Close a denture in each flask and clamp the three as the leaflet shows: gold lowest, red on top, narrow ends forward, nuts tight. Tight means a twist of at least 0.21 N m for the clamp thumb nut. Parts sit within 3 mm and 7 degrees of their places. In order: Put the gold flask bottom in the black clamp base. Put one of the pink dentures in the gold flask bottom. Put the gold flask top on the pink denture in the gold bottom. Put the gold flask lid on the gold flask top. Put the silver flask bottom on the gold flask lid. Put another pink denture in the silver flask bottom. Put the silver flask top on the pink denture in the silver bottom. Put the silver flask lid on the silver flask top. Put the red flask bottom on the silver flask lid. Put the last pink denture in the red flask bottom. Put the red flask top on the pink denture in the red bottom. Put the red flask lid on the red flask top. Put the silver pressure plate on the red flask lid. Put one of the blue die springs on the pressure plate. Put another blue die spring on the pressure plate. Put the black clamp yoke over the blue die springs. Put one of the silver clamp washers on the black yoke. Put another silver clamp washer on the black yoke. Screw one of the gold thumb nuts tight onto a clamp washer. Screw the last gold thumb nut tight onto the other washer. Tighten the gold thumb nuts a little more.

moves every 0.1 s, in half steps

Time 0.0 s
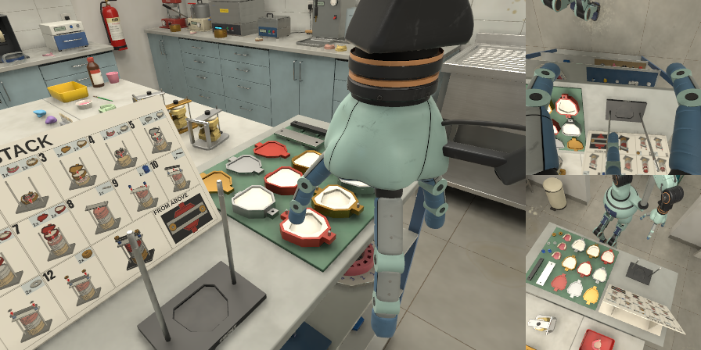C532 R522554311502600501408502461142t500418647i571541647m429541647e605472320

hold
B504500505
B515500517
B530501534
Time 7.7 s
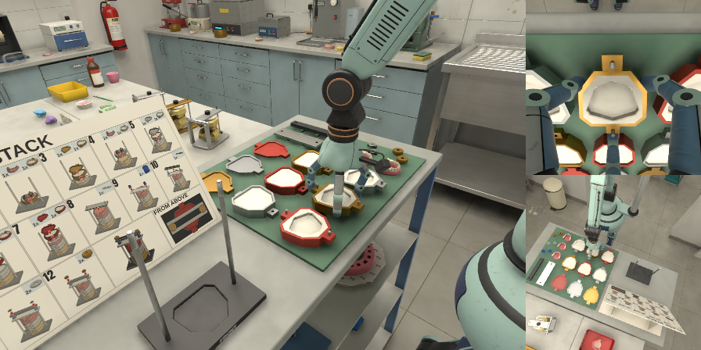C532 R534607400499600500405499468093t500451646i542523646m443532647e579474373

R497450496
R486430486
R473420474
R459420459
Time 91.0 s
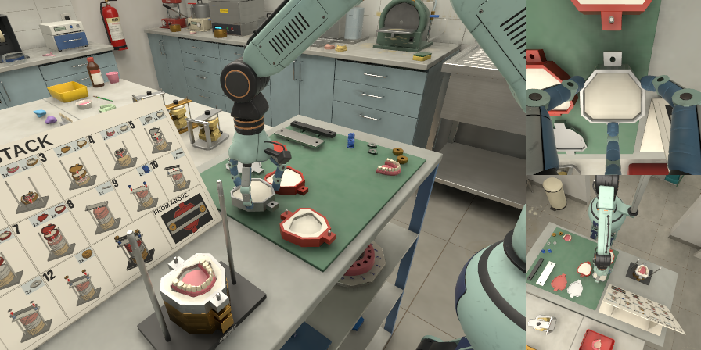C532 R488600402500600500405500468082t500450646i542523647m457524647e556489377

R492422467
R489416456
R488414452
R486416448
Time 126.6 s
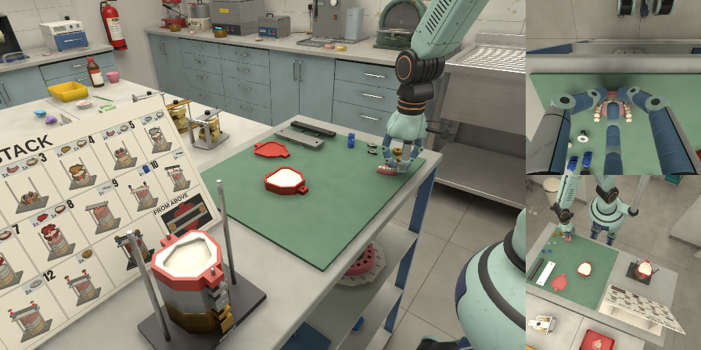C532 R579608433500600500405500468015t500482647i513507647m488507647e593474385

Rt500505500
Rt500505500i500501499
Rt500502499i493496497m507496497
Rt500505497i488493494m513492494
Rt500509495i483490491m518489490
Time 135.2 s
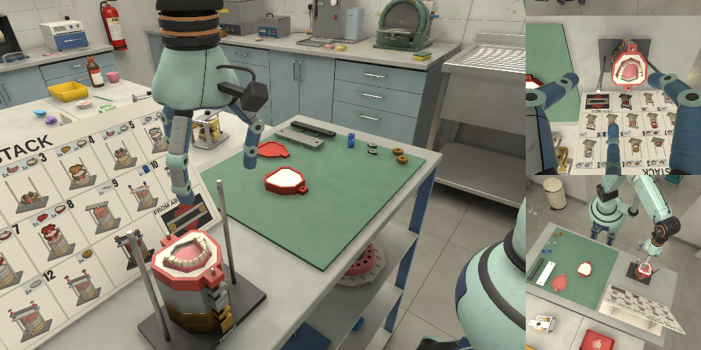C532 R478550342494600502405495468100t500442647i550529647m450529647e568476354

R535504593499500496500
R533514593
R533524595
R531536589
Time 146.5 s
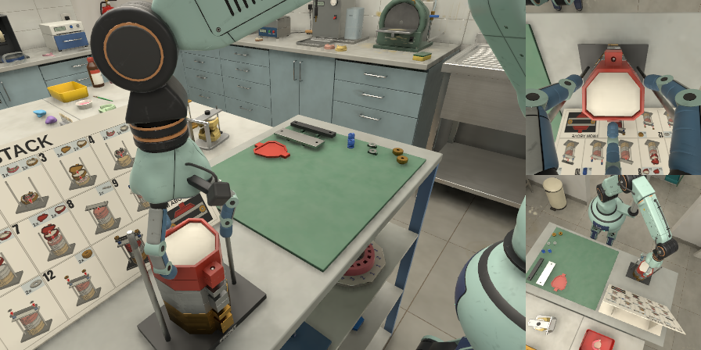C532 R469573335500600500405500468097t500444647i548528647m450528647e552487349

R500442500t500481500i518510500m484510500
R502422502t500490500
R501408504t500498500
R506408519
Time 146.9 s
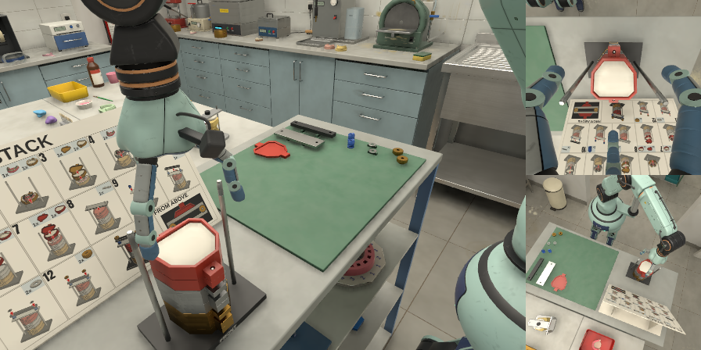C532 R469557335500600500405500468137t500424647i566538647m434538647e555485349

R509424537
R514466564
R519508587
R522530595
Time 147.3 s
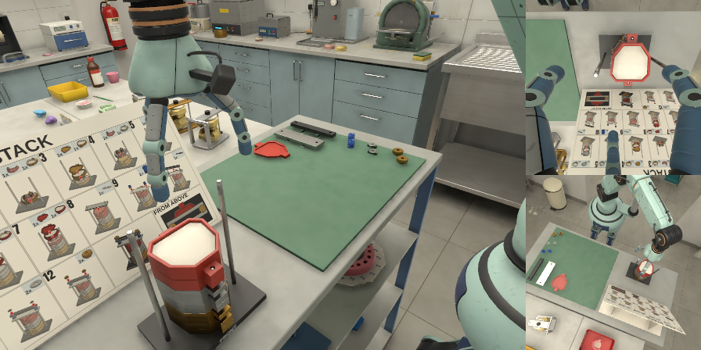C532 R472548346500600500405500468137t500424647i566538647m434538647e559482355

R523534594
R523534594
R522536597
R520536597
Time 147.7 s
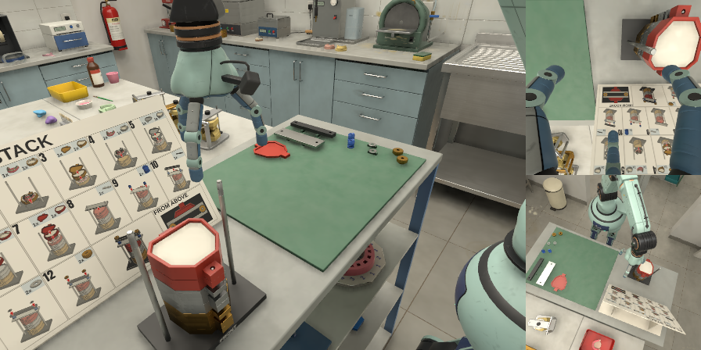C532 R477556369500600500405500468137t500424647i566538647m434538647e563480362

R518534595
R519536593
R521536593
R519532591
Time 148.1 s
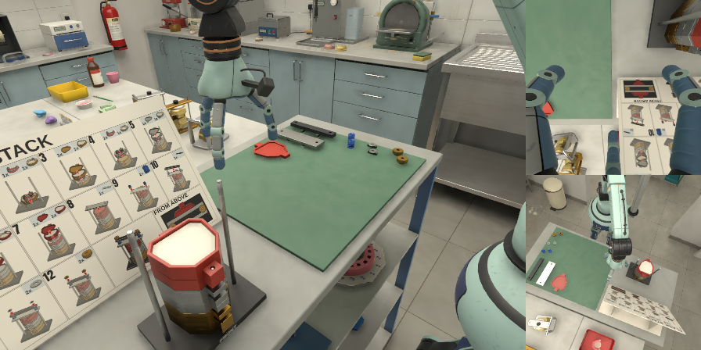C532 R481563388500600499405500468137t500424647i566538647m434538647e563481369

R519532591
R519536593
R520540595
R521540593
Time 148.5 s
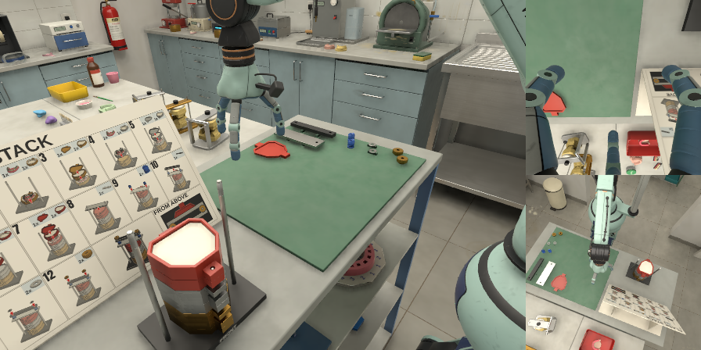C532 R486572411500600499405500468137t500424647i566538647m434538647e562484377

R520536595
R520536595
R520536595
R520536597
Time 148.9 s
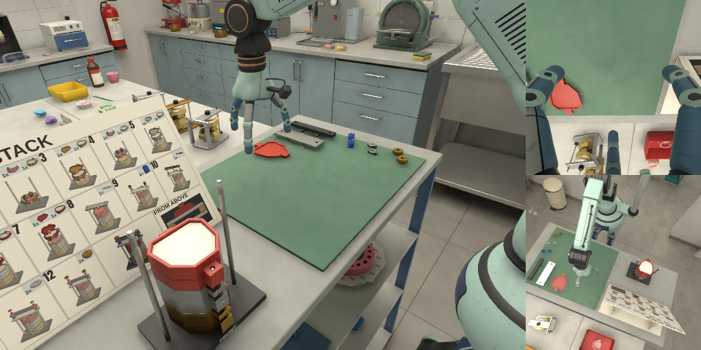C532 R491580432500600499405500468137t500424647i566538647m434538647e559490387

R520536597
R520536597
R520536597
R520540595
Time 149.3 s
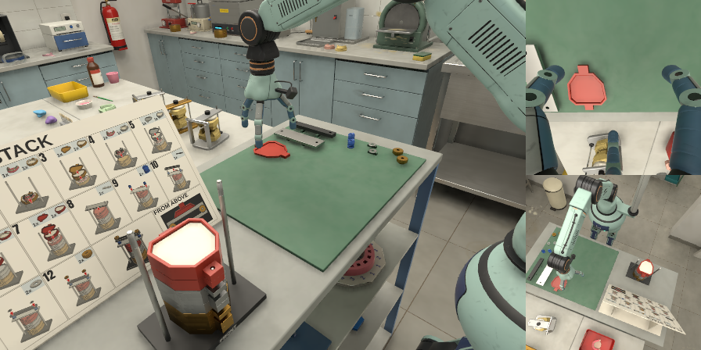C532 R495588453500600499405500468137t500424647i566538647m434538647e557500398

R519546589
R516550568
R511550542
R506540519
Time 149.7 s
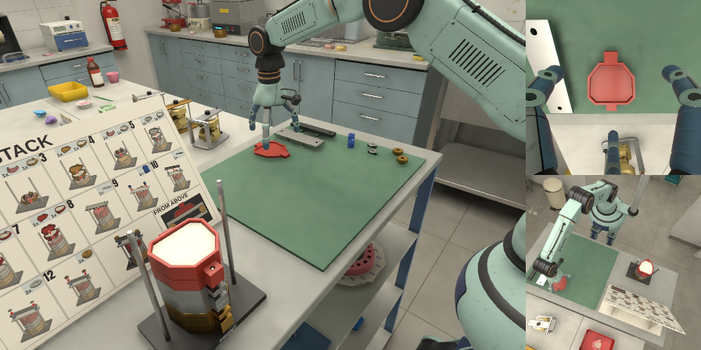C532 R499599468500600499405500468137t500424647i566538647m434538647e556511408

R501530508
hold
R500504500
hold
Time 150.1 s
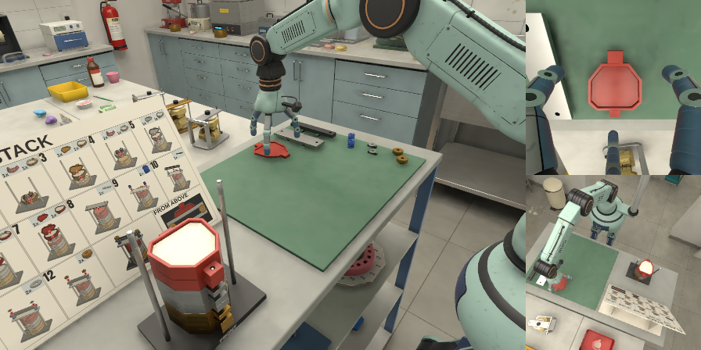C532 R499603469500600500405500468137t500424647i566538647m434538647e555512409

hold
R498514498
R498528498
R500532498
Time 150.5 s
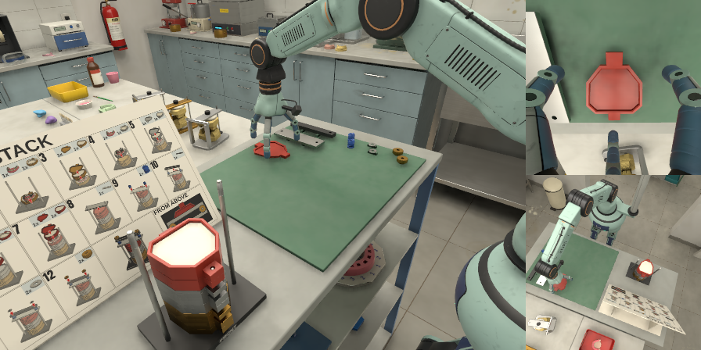C532 R499606469500600500405500468137t500424647i566538647m434538647e555513409

R502528498
R502524498
R500516500
R500508502
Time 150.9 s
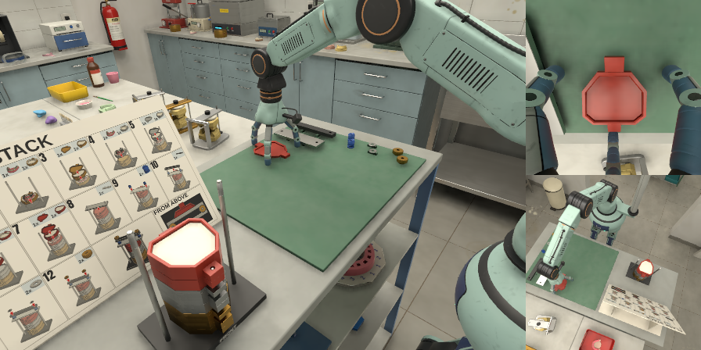C532 R499611469500600500405500468137t500424647i566538647m434538647e554515410

hold
Ri499500500
hold
Rt500506500i495497500m505497500
R500500500t500512500i490494500m510494500
Ri490494500
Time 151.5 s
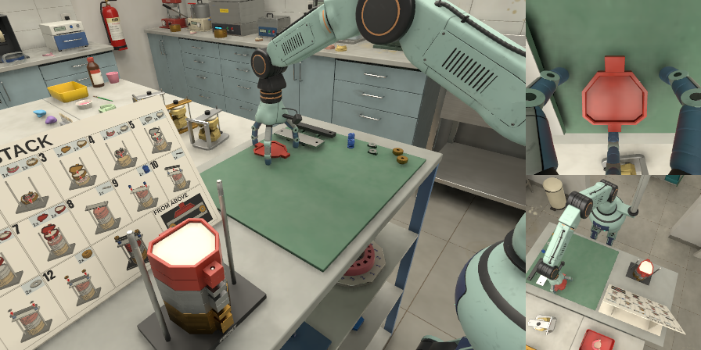C532 R499611469500600500405500468128t500429647i563536647m437536647e554515410

Rt500508500i490494500m510494500
Rt500505500i489494500m497502500
Rt500505500i489494500
R500500498t500506500i489494500
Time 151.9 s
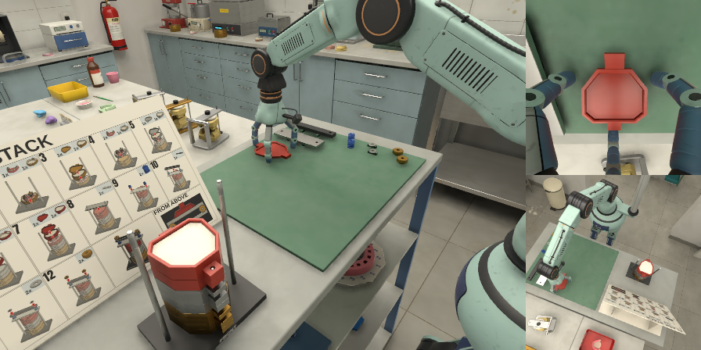C532 R499611469500600500405500468113t500438647i552530646m438536647e554515410

Rt500506500i489493501
Rt500507500i489493501
Rt500506500i489494500
R500502502t500505500i490494500
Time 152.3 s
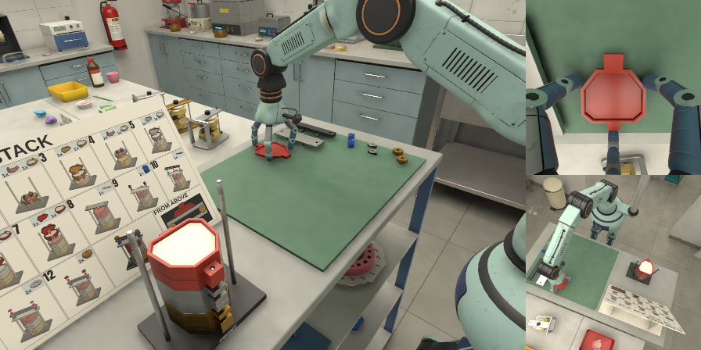C532 R499611468500600500405500468102t500446647i544525647m437536647e554515410

Rt500504500i500501500
Rt500504500i501501500
Rt500504500
Rt500505500
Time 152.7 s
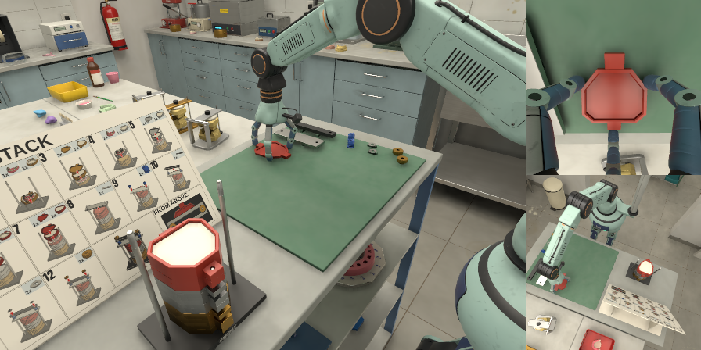C532 R499611469500600500405500468100t500450647i545526647m437536647e554515410

Rt500499500i490494499m509495502
Rt500513498i473484494m529483502
Rt500526494i458476484m546474496
Rt500531492i458476482m548473493
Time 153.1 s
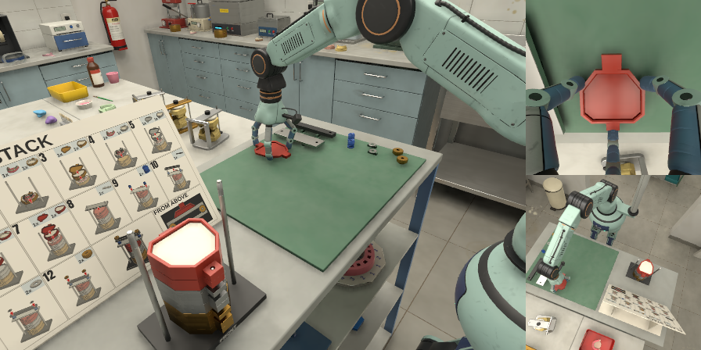C532 R499611469500600500405500468093t500451646i541522646m441533648e554515410

Ri459478483
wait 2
R500494500m548473493
R500484498
R499466494
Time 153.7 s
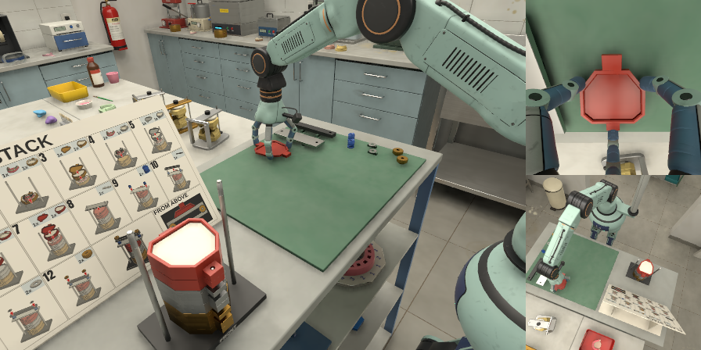C532 R499610469500600500405500468093t500451646i541522646m441533648e554514410

R498450484
R493438463
R489436442
R484442421
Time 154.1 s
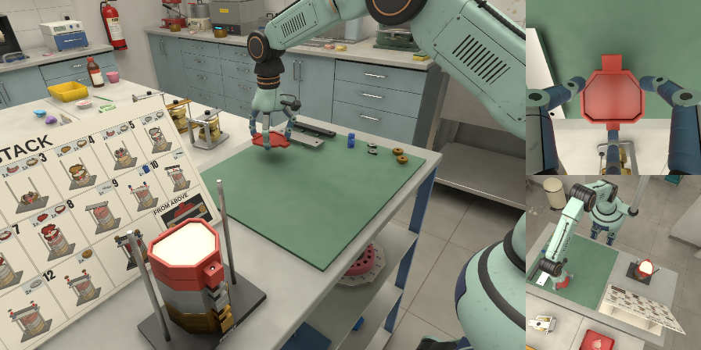C532 R498599463500600500405500468093t500451646i541522646m441533648e556505404

R483452407i459479483m547472493
R480454401
R480452401
R478454405
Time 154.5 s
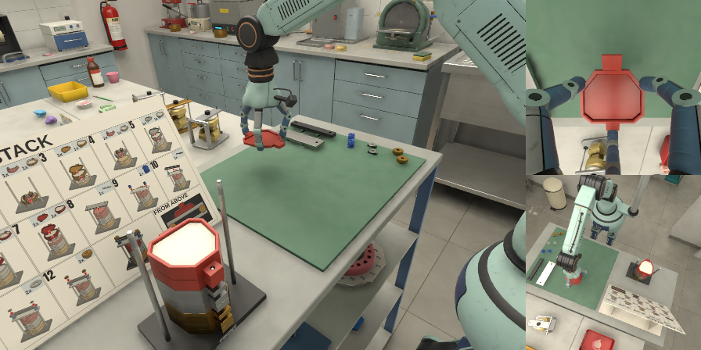C532 R493587440500600501405500468093t500451646i541522646m441533648e558494391

R477456406
R478456403
R480454399
R480456401
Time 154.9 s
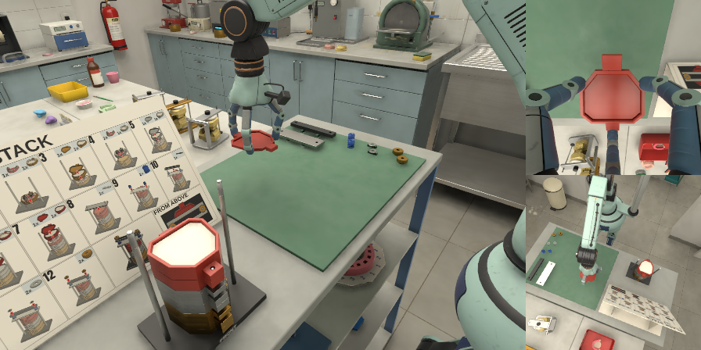C532 R488578419500600501405500468093t500451646i541522646m441533648e561486380

R480458405
R477458406498502500500
R475458408
R474456404
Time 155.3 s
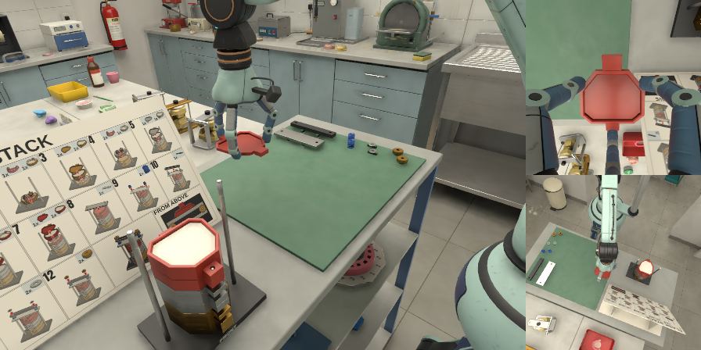C532 R484569398500600500405500469093t500451646i541522646m441532648e563482371

R476454404
R476454402
R477456406
R478456405
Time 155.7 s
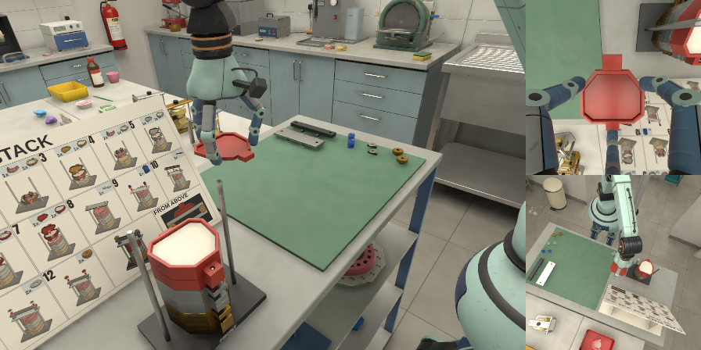C532 R478560377500600500405500469093t500451646i541522646m441532648e563481364

R480454401
R480454399500500502500
R478458399
R478474401
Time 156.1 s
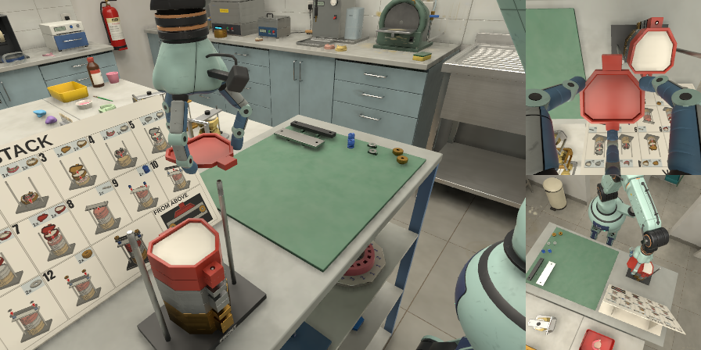C532 R474551358499600501405500469093t500451646i541522646m441532648e561481357

R476492402
R478528417
R482562435i459480484m547474493
R490576465
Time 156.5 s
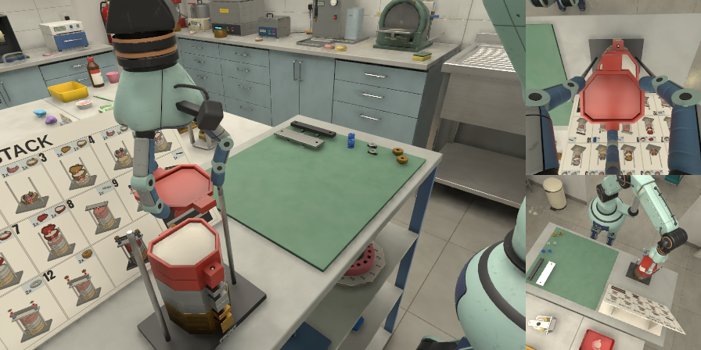C532 R469554338500600501405500470093t500451646i541522646m441532648e555485350

R499574488
R504560499
R504540500
R502524500
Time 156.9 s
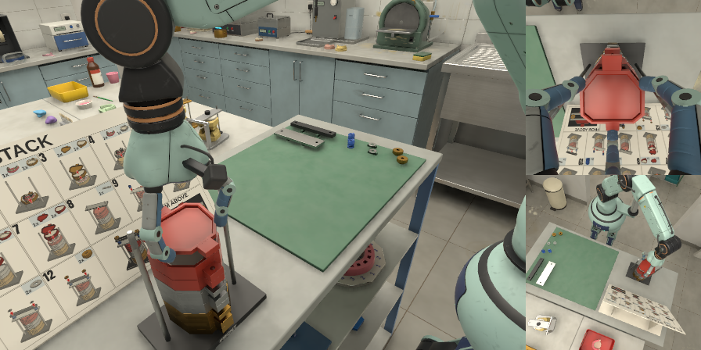C532 R469568335499600500405500469093t500451646i541522646m441533648e553486349

R500512500
hold
hold
R500498500
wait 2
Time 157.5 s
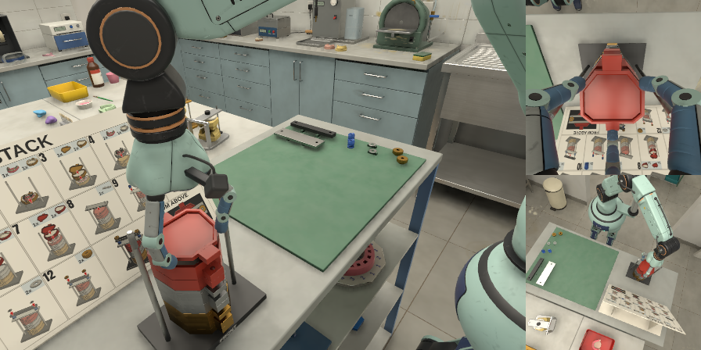C532 R469571335499600500405499469093t500451646i541522646m441533648e552487349

R502500498
R502504498
R500506498
R498508500
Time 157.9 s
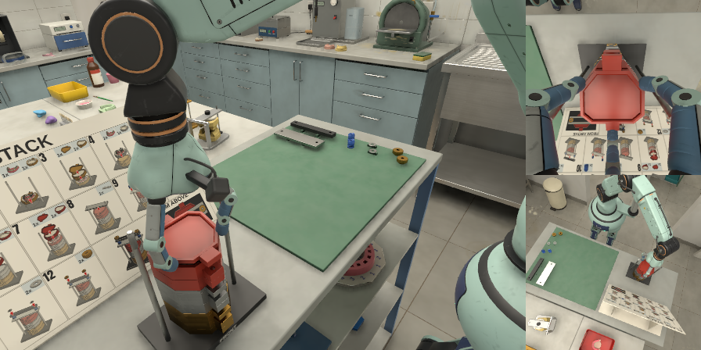C532 R469572334499600500405499469093t500451646i541522646m441533648e552487349

R500508502
R502508502
R502508500
hold
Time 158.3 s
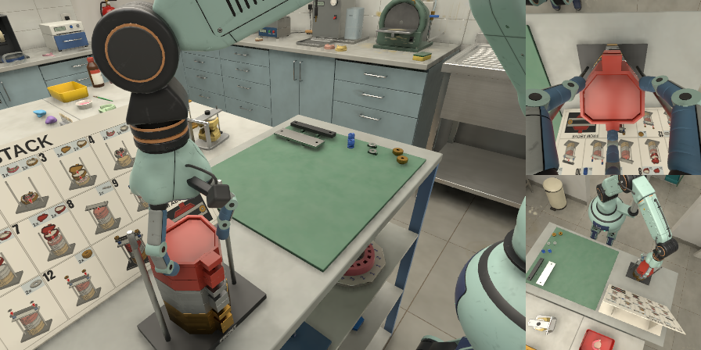C532 R469574335499600500405499469093t500451646i541522646m441533648e552487349

hold
R500504500t500515498i478490495m524486501
Rt500499500i500500501m500500501
R500502500t500498500i502501500m498501500
R500500500t500496500i503502500m497502500
R500492500t500485500i513508500m492505500
R500480500t500478500i522514499m490507499
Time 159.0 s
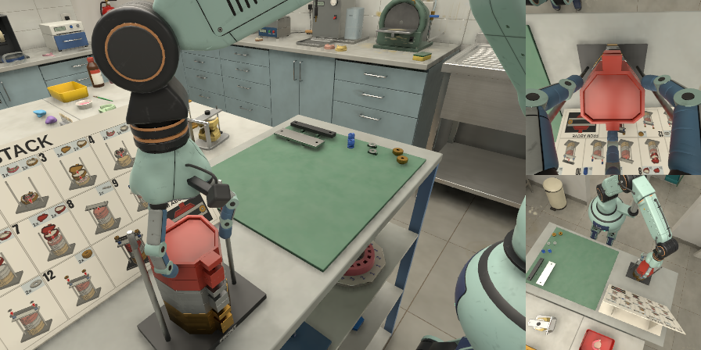C532 R469574335499600500405499469104t500445646i545525647m436536648e552487349

R500462498t500484500i517511500m493505499
R500446498t500493500i508506499
R500422500m502499500
R501404508500498500500i499500500m505498500
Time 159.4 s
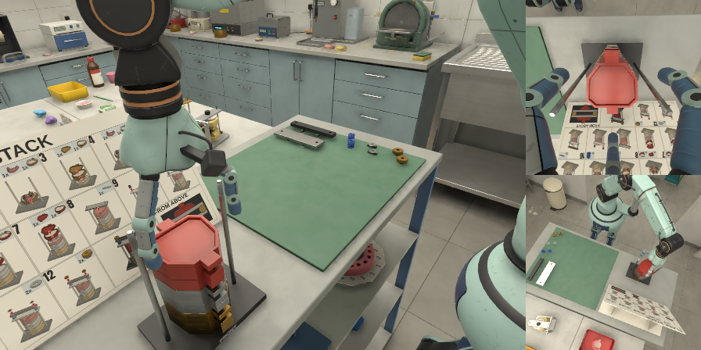C532 R469564334499600500405499469133t500429646i561535646m429540647e554485349

R510416531500496500500m507497500
R519442559500494498500m508496499
R526472582500492498500
R531500594500490500500m503498500
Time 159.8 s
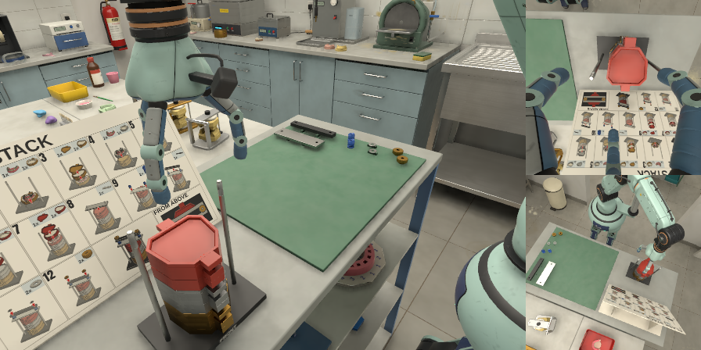C532 R473548346499600500406499465125t500430647i561535646m438536647e560481354

R530522596500490500500
R529530594502490500500
R527532592502490498500
R529532594500490498500
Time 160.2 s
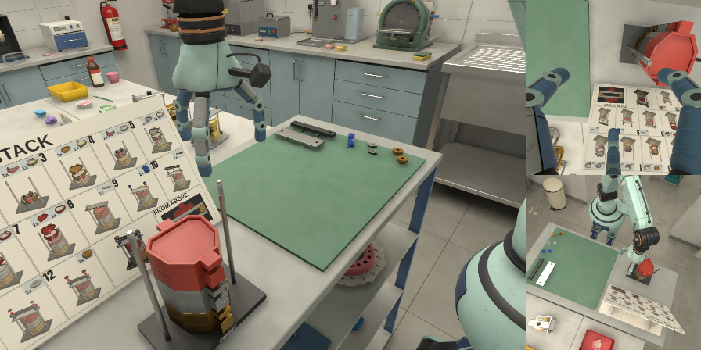C532 R478553364499600500409499459125t500430647i561535646m439535647e565478361

R528534596500492500500
R530534598502492500500
R528532596502490500500
R530532596502490500500
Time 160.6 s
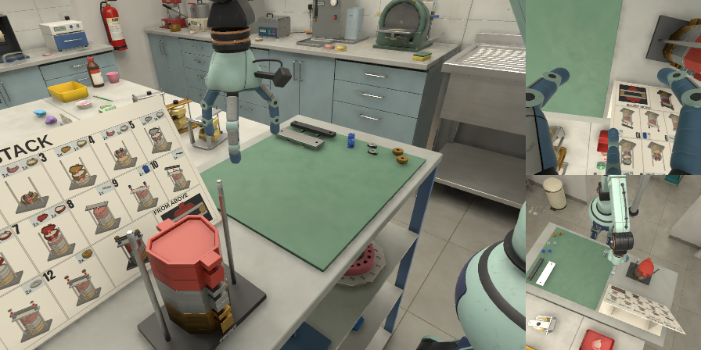C532 R485560385499600500412499452125t500430647i561535646m439535647e568478367

R532532597502490498500
R533530595502490498500
R531532594500490500500
R531532594500490500500
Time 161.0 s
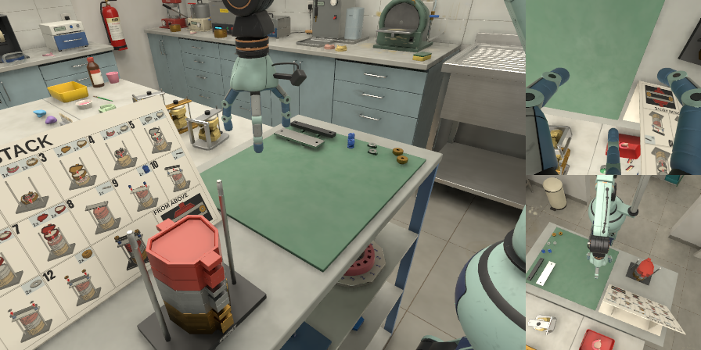C532 R493568409500600499417499445125t500430647i561535646m439535647e568480374

R529532592502492500500
R529534592502492500500
R529532592502490498500
R529532592502490498500
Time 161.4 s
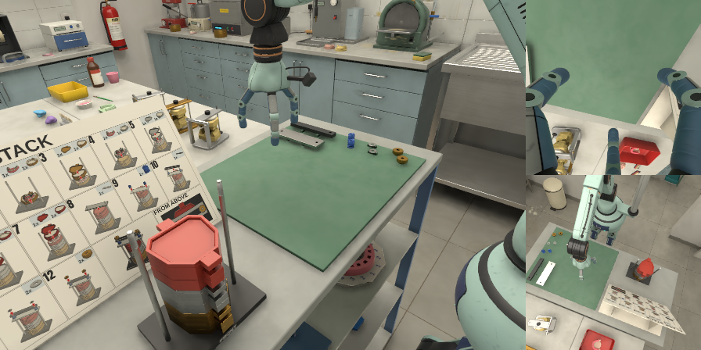C532 R499575430500600499421500439125t500430647i561535647m439535647e567484383

R529532590502490500500
R531534591502490500500
R533536593502490500500
R531536594502492500500
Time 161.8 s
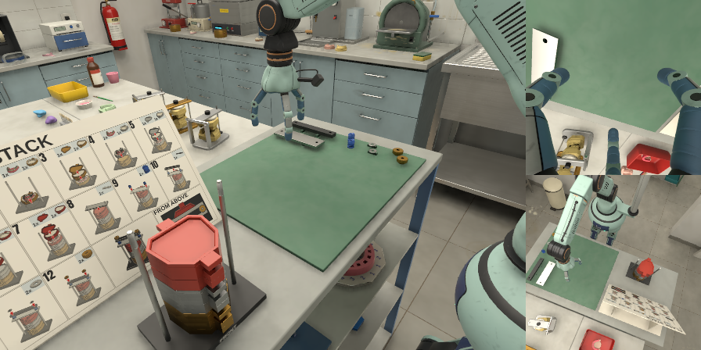C532 R506583450500600500426500433125t500430647i561535646m439535647e565490394

R530536596500492500500
R529536594500490500500
R529540592502490500500
R528542586502492500500
